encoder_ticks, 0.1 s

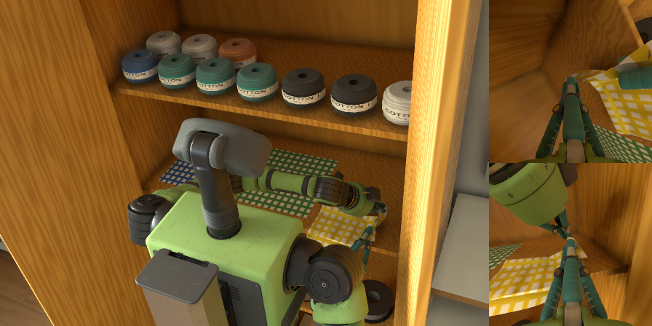R joints -27 18 -28 124 -110 -46 77, 407 -186 66, 94 -18 29, -30 -84 44, 4. L joints 72 -1 -84 97 30 -78 -7, 494 -190 75, 62 -39 -68, -71 10 -70, 2. Torso joints 682. Camera -535 -449 1073, 67 43 -61, 45 -88 -13
1736,2257,1729,3463,794,1525,2923,4,2866,2033,1094,3156,2394,1166,1964,2,682

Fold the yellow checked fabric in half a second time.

1740,2270,1724,3465,757,1550,2838,0,2857,2068,1111,3198,2387,1165,1988,0,682
